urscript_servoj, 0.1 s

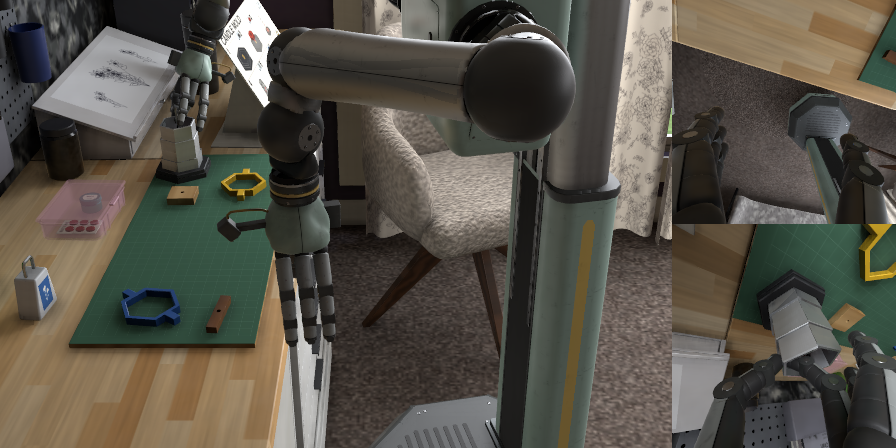R joints 110 84 -124 83 -51 21 -15, 538 -556 128, 42 29 -86, -36 92 14, 0, tips 0 -9 144, 23 78 145, 0 6 146, -23 79 145. L joints 138 69 -131 133 -82 14 -120, 379 340 216, 0 0 -100, 0 -100 0, 126, tips 0 76 145, 23 -74 147, 0 -74 147, -23 -74 147. Torso joints 683. Base. Camera 470 1270 841, -13 -86 -49, -99 17 -3
servoj([1.9265, 1.4726, -2.1629, 1.4571, -0.8823, 0.3607, -0.2558]) # right
rq_move(255) # right
set_thumb([0.000, -0.009, 0.144]) # right
set_index([0.023, 0.078, 0.145]) # right
set_middle([0.000, 0.006, 0.146]) # right
set_ring([-0.023, 0.079, 0.145]) # right
servoj([2.4031, 1.1971, -2.2911, 2.3281, -1.4347, 0.2494, -2.0982]) # left
rq_move(0) # left
set_thumb([0.000, 0.076, 0.145]) # left
set_index([0.023, -0.074, 0.147]) # left
set_middle([0.000, -0.074, 0.147]) # left
set_ring([-0.023, -0.074, 0.147]) # left
set_torso([0.683])
set_base([0.000, 0.000, 0.0000])

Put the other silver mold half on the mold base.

servoj([1.9232, 1.4715, -2.1635, 1.4547, -0.8780, 0.3627, -0.2560]) # right
set_thumb([0.000, 0.010, 0.134]) # right
set_middle([0.000, -0.022, 0.128]) # right
set_base([0.000, 0.000, 0.0001])
